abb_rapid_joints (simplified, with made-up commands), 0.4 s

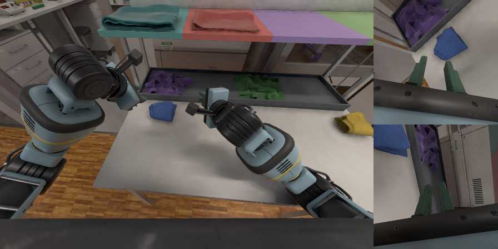R joints 67 20 -46 126 1 -79 -42, 564 -56 969, 89 27 -36, 37 0 93, 15. L joints 79 27 -35 123 34 -107 -10, 556 158 990, 66 -12 -74, -68 -53 -52, 34. Torso joints 379. Base. Head 0 52. Camera 200 0 1275, 62 0 -78, 0 -100 0
T_ROB_R: MoveAbsJ [66.7,20.3,-46.4,125.8,1.3,-79.1,-42.0], v10, fine, tool0;
T_ROB_R: g_MoveTo 14.7;
T_ROB_L: MoveAbsJ [79.2,26.6,-34.6,123.2,34.0,-106.9,-9.9], v10, fine, tool0;
T_ROB_L: g_MoveTo 34.2;
Set_torso [379.2];
Set_base [0.0,0.0,0.0];
Set_head [-0.1,51.5];

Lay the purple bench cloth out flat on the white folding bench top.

T_ROB_R: MoveAbsJ [66.3,20.0,-45.9,125.6,1.1,-80.0,-41.1], v20, fine, tool0;
T_ROB_R: g_MoveTo 19.7;
T_ROB_L: MoveAbsJ [79.2,26.0,-35.4,122.1,33.1,-106.0,-9.9], v20, fine, tool0;
T_ROB_L: g_MoveTo 39.2;
Set_base [0.0,-0.1,0.0];
Set_head [0.0,51.4];
